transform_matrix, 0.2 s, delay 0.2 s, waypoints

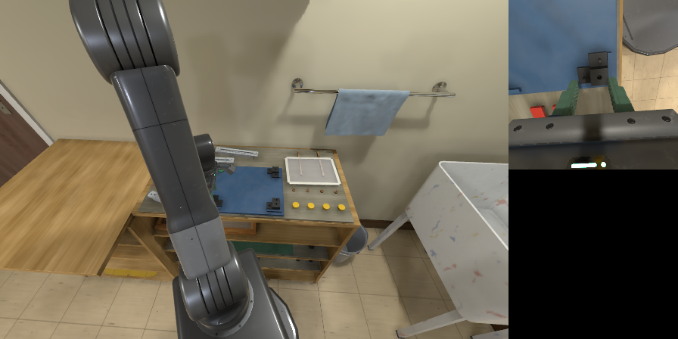R 410 -56 862, 0 1 -100, -90 44 0, 42. Base. Camera -95 -30 1486, 65 -26 -72, -37 -93 0
matrix: -0.437 -0.899 -0.001 0.410 -0.899 0.437 0.006 -0.056 -0.005 0.004 -1.000 0.862; gripper: 0.042
base: 0.000 0.000 0.000

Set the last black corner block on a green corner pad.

matrix: -0.556 -0.831 -0.002 0.510 -0.831 0.556 0.005 -0.022 -0.003 0.004 -1.000 0.876
